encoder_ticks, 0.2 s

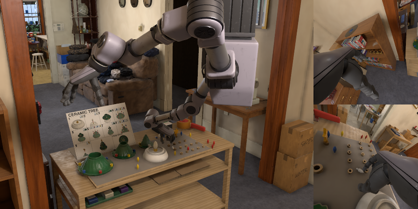R joints 21 16 45 -3 -98 160, 360 -501 926, 6 -10 -99, -98 -21 -3, 25, tips 15 18 125, 23 72 126, 5 44 74, -11 40 66, -27 38 59. L joints -5 128 127 86 -36 55, 488 386 1467, 0 0 -100, -100 0 0, 96, tips 15 12 123, 26 -105 124, 5 -106 125, -16 -106 122, -40 -102 103. Torso joints 803. Base. Camera 34 1327 1788, 20 -93 -31, -98 -21 0
2286,2231,2559,2018,935,3872,25,15,18,125,23,72,126,5,44,74,-11,40,66,-27,38,59,1991,3507,3497,3025,1642,2670,96,15,12,123,26,-105,124,5,-106,125,-16,-106,122,-40,-102,103,803,0,0,2048

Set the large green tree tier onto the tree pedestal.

2260,2238,2561,2041,955,3914,15,15,26,125,23,66,126,5,44,74,-11,40,66,-27,38,60,1991,3507,3498,3024,1641,2670,96,15,12,123,26,-105,124,5,-106,125,-16,-106,122,-40,-102,103,804,0,0,2048
